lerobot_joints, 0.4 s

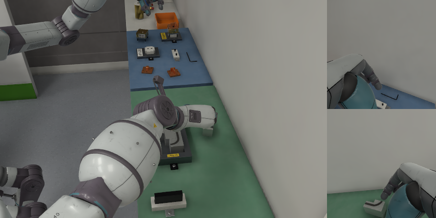R joints 131 76 -95 122 54 -45 103, 759 -282 94, 31 59 -74, 89 -45 1, 31, tips 21 22 153, 22 93 155, 9 54 91. L joints 101 41 -26 110 49 -102 71, 810 241 268, 24 -42 -88, -90 -44 -3, 34, tips 21 -21 153, 21 -95 154, 8 -55 93. Torso joints 279. Camera 392 -910 718, 29 72 -63, 93 -37 0
{"right_j1.pos": 130.5, "right_j2.pos": 76.3, "right_j3.pos": -95.2, "right_j4.pos": 122.2, "right_j5.pos": 53.8, "right_j6.pos": -45.1, "right_j7.pos": 102.8, "right_grip.pos": 26, "right_thumb_x.pos": 21.4, "right_thumb_y.pos": 22.4, "right_thumb_z.pos": 153.1, "right_index_x.pos": 21.7, "right_index_y.pos": 93.3, "right_index_z.pos": 155.0, "right_middle_x.pos": 8.8, "right_middle_y.pos": 54.3, "right_middle_z.pos": 90.8, "left_j1.pos": 100.8, "left_j2.pos": 41.3, "left_j3.pos": -25.8, "left_j4.pos": 109.7, "left_j5.pos": 49.4, "left_j6.pos": -101.7, "left_j7.pos": 71.3, "left_grip.pos": 29, "left_thumb_x.pos": 21.1, "left_thumb_y.pos": -20.6, "left_thumb_z.pos": 152.8, "left_index_x.pos": 21.5, "left_index_y.pos": -95.4, "left_index_z.pos": 154.1, "left_middle_x.pos": 8.4, "left_middle_y.pos": -54.6, "left_middle_z.pos": 92.9, "t1.pos": 279.0}

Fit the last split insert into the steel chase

{"right_j1.pos": 127.3, "right_j2.pos": 68.4, "right_j3.pos": -94.7, "right_j4.pos": 117.6, "right_j5.pos": 43.3, "right_j6.pos": -50.5, "right_j7.pos": 115.9, "right_grip.pos": 26, "right_thumb_x.pos": 21.6, "right_thumb_y.pos": 22.1, "right_thumb_z.pos": 153.1, "right_index_x.pos": 21.7, "right_index_y.pos": 93.4, "right_index_z.pos": 155.0, "right_middle_x.pos": 8.8, "right_middle_y.pos": 54.6, "right_middle_z.pos": 92.2, "left_j1.pos": 100.7, "left_j2.pos": 41.3, "left_j3.pos": -25.7, "left_j4.pos": 109.8, "left_j5.pos": 49.4, "left_j6.pos": -101.6, "left_j7.pos": 71.4, "left_grip.pos": 29, "left_thumb_x.pos": 21.0, "left_thumb_y.pos": -20.5, "left_thumb_z.pos": 152.8, "left_index_x.pos": 21.6, "left_index_y.pos": -96.1, "left_index_z.pos": 154.1, "left_middle_x.pos": 8.6, "left_middle_y.pos": -54.7, "left_middle_z.pos": 92.6, "t1.pos": 279.9}
